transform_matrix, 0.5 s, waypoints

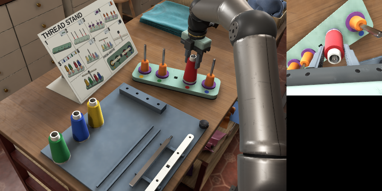R 461 -502 119, -1 0 -100, -97 26 1, 43. Base. Camera 103 335 762, 42 -60 -68, -81 -59 1
matrix: -0.256 -0.967 -0.013 0.461 -0.967 0.256 0.004 -0.502 -0.001 0.013 -1.000 0.119; gripper: 0.043
base: 0.000 0.000 0.000

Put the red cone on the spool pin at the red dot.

matrix: -0.257 -0.966 -0.012 0.461 -0.966 0.257 0.004 -0.502 -0.001 0.013 -1.000 0.117; gripper: 0.064
